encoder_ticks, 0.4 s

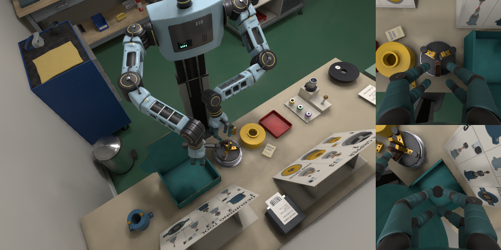R joints 87 22 -96 61 -89 82 -119, 591 -143 252, 0 0 -100, 93 -38 0, 13, tips 19 -15 129, 19 14 130, -19 6 126, -19 -4 127. L joints 53 13 -79 92 -146 92 0, 476 6 164, 34 9 -93, 28 -96 1, 30, tips 19 23 131, 19 -23 131, -19 -23 131, -19 23 131. Torso joints 905. Base. Camera 997 -176 1138, -55 3 -84, 27 95 -15
3033,2293,960,2737,1030,2981,697,13,19,-15,129,19,14,130,-19,6,126,-19,-4,127,2656,2200,1151,3098,382,3096,2046,30,19,23,131,19,-23,131,-19,-23,131,-19,23,131,905,0,0,2048

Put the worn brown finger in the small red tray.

3033,2294,960,2737,1030,2981,697,0,19,6,120,20,-19,109,-19,-16,112,-19,18,112,2644,2194,1134,3069,365,3069,2046,30,19,23,132,19,-23,131,-19,-23,131,-19,23,131,905,0,0,2048
